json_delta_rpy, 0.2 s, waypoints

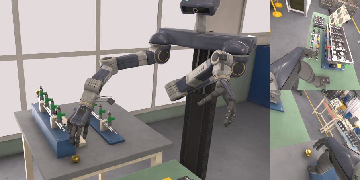R 707 -203 90, 7 -6 -100, 95 30 4, 59, tips 15 9 124, 23 84 126, 6 84 125, -10 40 66, -21 39 60. L 475 267 273, 66 -31 -68, -6 -93 36, 96, tips 15 12 123, 21 -106 124, 4 -106 125, -13 -107 122, -28 -104 102. Base. Camera 1414 557 647, -78 -54 -31, -58 81 4

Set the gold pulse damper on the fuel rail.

{"right": {"position": {"x": 23.0, "y": 4.5, "z": -12.8}, "rotation": {"roll": 1.1, "pitch": 2.3, "yaw": -13.7}, "thumb": {"thumb_x": 0.1, "thumb_y": -0.2, "thumb_z": 0.0}, "index": {"index_x": 0.0, "index_y": 0.1, "index_z": 0.0}, "middle": {"middle_x": 0.0, "middle_y": -0.7, "middle_z": 0.2}, "ring": {"ring_x": 0.0, "ring_y": 0.0, "ring_z": 0.1}, "little": {"little_x": 0.5, "little_y": -0.2, "little_z": -0.8}}, "left": {"position": {"x": 0.2, "y": 0.4, "z": -0.2}, "rotation": {"roll": -0.1, "pitch": -0.1, "yaw": 0.0}}, "base": {"forward": 0.2, "left": 0.1, "turn_left": 0.0}}
